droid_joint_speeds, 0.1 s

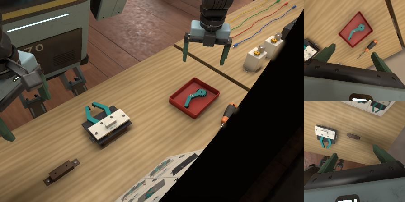R joints 134 35 -82 109 -71 101 42, 435 -131 303, 0 0 -100, 57 -82 0, 108. L joints -8 116 35 110 109 -80 -11, 447 397 221, 0 0 -100, 71 71 0, 110. Torso joints 402. Base. Camera 838 -115 688, -53 42 -74, 60 80 2

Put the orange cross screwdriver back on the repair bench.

done
